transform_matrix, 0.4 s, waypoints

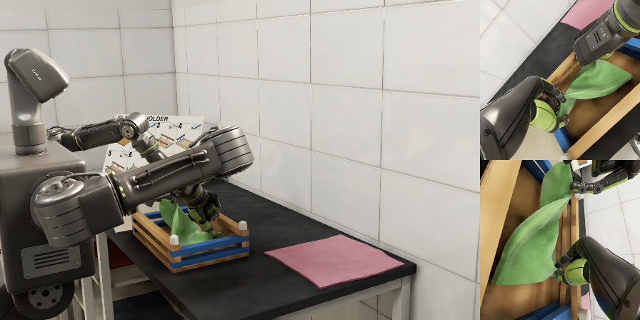R 466 93 50, 36 -22 -91, 50 86 -1, 0, tips 11 39 125, 16 54 126, 6 45 63, -10 43 56, -22 42 51. L 402 248 120, -16 -1 -99, -95 26 15, 23, tips 15 -28 124, 24 -66 126, 6 -65 125, -10 -40 66, -21 -40 59. Base. Camera -138 -1168 549, 47 85 -21, 87 -49 -3
right matrix: -0.786 0.502 0.359 0.466 0.452 0.865 -0.219 0.093 -0.421 -0.010 -0.907 0.050; gripper: 0.000; thumb: 0.011 0.039 0.125; index: 0.016 0.054 0.126; middle: 0.006 0.045 0.063; ring: -0.010 0.043 0.056; little: -0.022 0.042 0.051
left matrix: -0.258 -0.952 -0.163 0.402 -0.965 0.263 -0.009 0.248 0.052 0.155 -0.987 0.120; gripper: 0.023; thumb: 0.015 -0.028 0.124; index: 0.024 -0.066 0.126; middle: 0.006 -0.065 0.125; ring: -0.010 -0.040 0.066; little: -0.021 -0.040 0.059
base: 0.000 0.000 0.000

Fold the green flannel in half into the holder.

right matrix: -0.786 0.502 0.360 0.466 0.452 0.865 -0.220 0.086 -0.421 -0.010 -0.907 0.050; gripper: 0.001; thumb: 0.018 0.066 0.114; index: 0.021 0.028 0.115; ring: -0.010 0.044 0.055; little: -0.022 0.041 0.051
left matrix: -0.504 -0.840 -0.202 0.395 -0.864 0.492 0.109 0.251 0.007 0.229 -0.973 0.104; gripper: 0.022; middle: 0.006 -0.065 0.126; little: -0.021 -0.039 0.060
